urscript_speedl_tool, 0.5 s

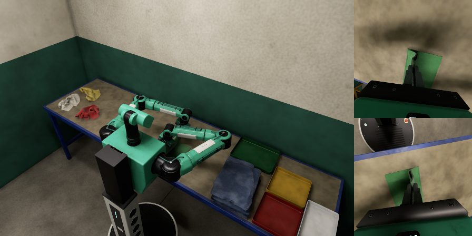R -95 1318 1279, -21 97 14, -79 -25 56, 4. L 26 1321 1455, -21 97 14, 79 25 -55, 4. Base. Camera 1470, 0 63 78, 100 0 0

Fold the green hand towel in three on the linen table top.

speedl(in_tool([0.002, -0.064, 0.040, -0.17, 0.01, 0.00]), a=5) # right
rq_move(251) # right
speedl(in_tool([0.000, 0.063, 0.039, 0.18, 0.00, 0.00]), a=5) # left
rq_move(255) # left
set_base([0.000, 0.000, 0.000])
